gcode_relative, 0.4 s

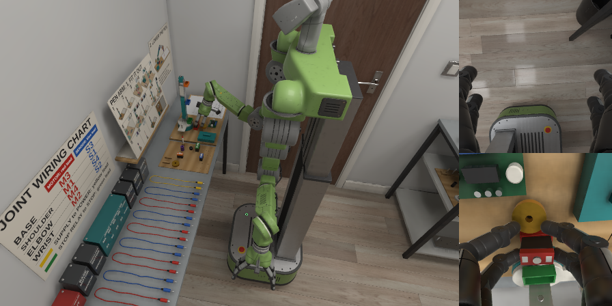R 496 -349 40, 30 5 -95, 1 100 6, 22, tips 18 -24 147, 18 14 147, -18 26 146, -18 -24 146. L 88 490 22, 3 34 -94, 100 -9 0, 126, tips 18 74 147, 18 -74 147, -18 -74 147, -18 74 147. Base. Camera 157 902 1082, 8 -70 -71, -99 -16 4

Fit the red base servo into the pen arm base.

T1 G91 G1 X3.2 Y1.8 Z-6.5 A-2.2 B5.2 C0.0 S6.8
T1 M100 (thumb) -0.1 0.3 -1.0
T1 M100 (ring) 0.0 0.1 1.0
